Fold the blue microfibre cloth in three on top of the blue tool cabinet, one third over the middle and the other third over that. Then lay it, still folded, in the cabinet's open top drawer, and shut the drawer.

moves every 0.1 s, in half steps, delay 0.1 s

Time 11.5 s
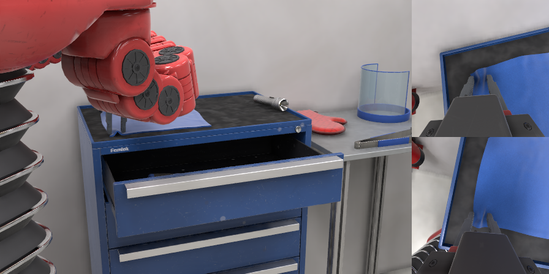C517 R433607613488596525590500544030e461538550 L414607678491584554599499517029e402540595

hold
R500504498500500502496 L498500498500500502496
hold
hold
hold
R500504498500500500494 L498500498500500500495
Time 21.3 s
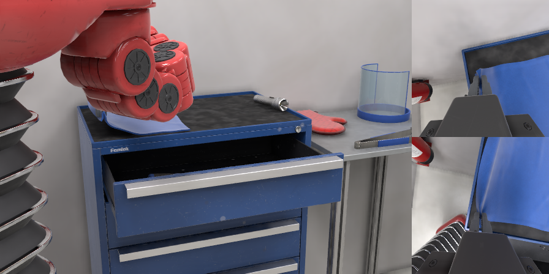C517 R424592604491598519591500542005e455530548 L404591668491587548598500519006e390530589

R485486474496500499500 L483484474496498499500
R485486474496500499500 L483488478496498499500
R489488476496500498500 L485488478
R489488478496500498500 L488488480496500499500
R490490481 L488488482
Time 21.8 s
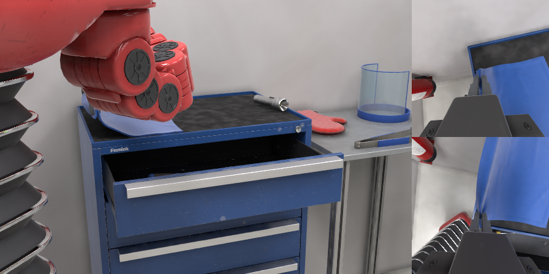C517 R421589599492598516591500542005e453529547 L401588663491588546598500520006e386530586

R494492485 L491492489
R497494492
R501496496
hold
hold
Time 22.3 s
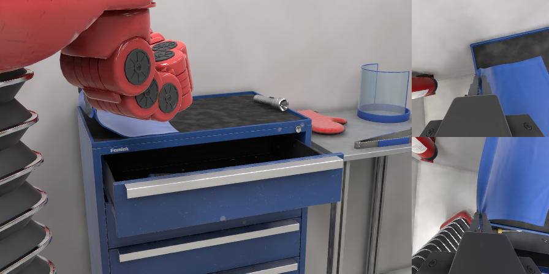C517 R420588597493599515591500542005e452528546 L399587661491589545598500520006e384530585

R497498494 L497498496
R493498491 L495498493500498500500
R489498489500502500500 L493498491
R489498489 L493496491
R492500487 L493496491498498500500
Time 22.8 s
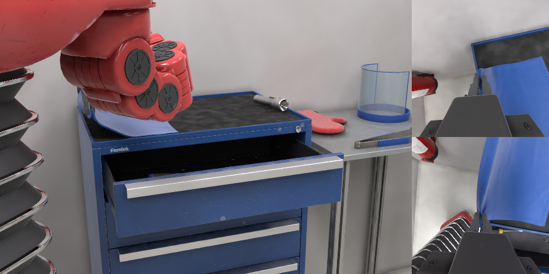C517 R418588596493599515591500541005e451529546 L398587660491589544598500520006e383530584

R493500489500502500500 L493498491
R495500491 L497500492498498500500
R497502494 L499502494
R501506494500502500500 L502506496500498500500
R506510497 L504510499500496500500
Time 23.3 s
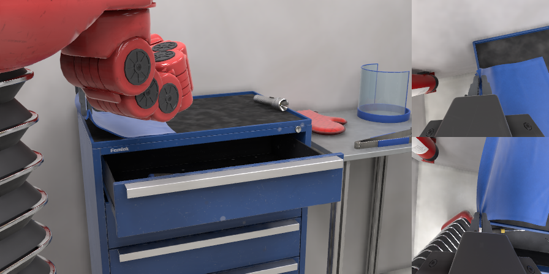C517 R417589595493599515591500541005e450529545 L397588659491590543598500521006e383530584

R512516498 L508514501
R516518500502502502500 L512518503500496500500
R518520502 L516522504
R522520503 L518522504502496500500
R522520503500502500500 L520516505
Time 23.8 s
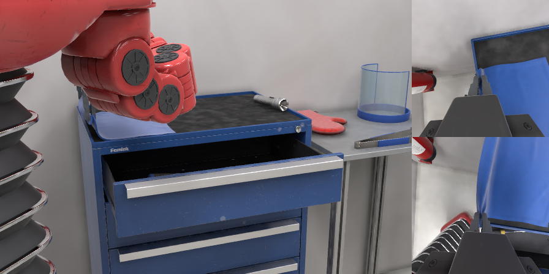C517 R419593596492598516592501539005e452531544 L399592660490590542597500524006e385531585

R522516503 L518510504
R524512505500504500500 L520510505500498500500
R525510507 L522510505
R526510505 L524510505500498500500
R526510503500502500500 L526508505502498500500
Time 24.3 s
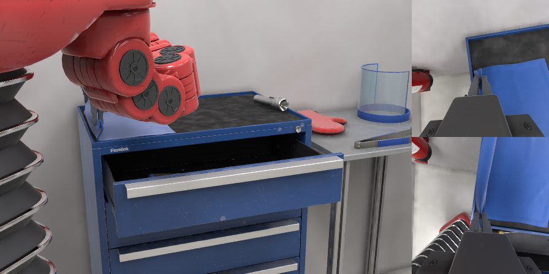C517 R424596597493598517593501538005e456533545 L404596662489590542597500526006e390532587

R526510501 L522506505
R526510501500502500500 L522506505502498500500
R522510503502504500500 L522506503502498500500
R520510505 L520506503502496500500
R518510502 L516506500
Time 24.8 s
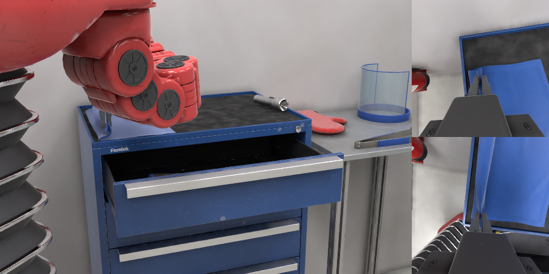C517 R429599599492598517593501536005e458538544 L408598663488590543596500527006e395532589

R518510502500504500500e474546499 L514506500502496500500e522566503
R516504502 L514506500
R516510498500504500500 L512510500502496500500
R516510498e494520499 L506514499
R512504502 L508504501
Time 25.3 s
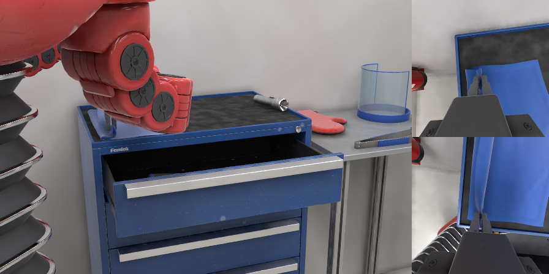C517 R432601600493598518594501534005e455546543 L412600664487589543596500529006e399540589

L504500501502498500500
L502498498
L501498496502500500500
hold
hold
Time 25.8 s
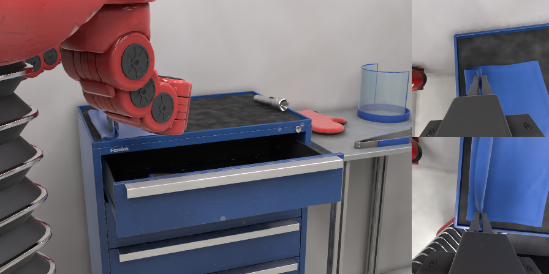C517 R433602600493598518594500534005e455547544 L412601664487589543595500530006e400541589

R501498496
Re492502499 L500498498
R504500497500502500500 L504502499
R506504497 L506506499500498500500
R510506497502504500500 L508510499
R512504500 L508508499502496500500
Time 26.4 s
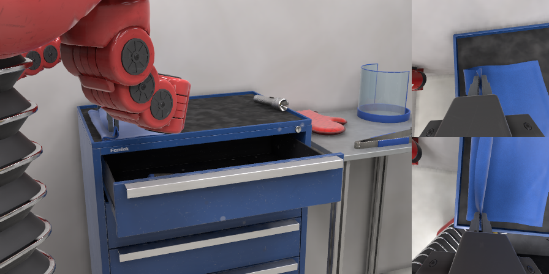C517 R434602600493598518594501533005e454548543 L413602665486589543595500531006e401540590

R510504499 L506508499502498500500
R508506499 L504508499
R506506499 L502506498
R508504499498502500515 L504504499500500500506
R510502499498502500508 L506500499
